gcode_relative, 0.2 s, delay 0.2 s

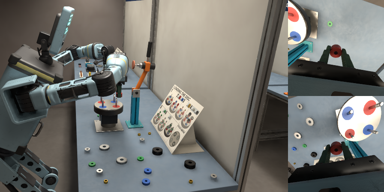R 505 -30 251, 0 -1 -100, 0 100 -1, 35. L 487 297 241, 1 0 -100, 0 100 0, 35. Base. Camera 247 -1392 719, 27 91 -32, 96 -27 6

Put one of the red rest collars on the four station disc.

T1 G91 G1 X0.7 Y20.1 Z-0.6 A0.0 B0.0 C0.0 S0.2
T2 G91 G1 X-9.6 Y2.6 Z5.1 A0.0 B0.0 C0.0 S0.3
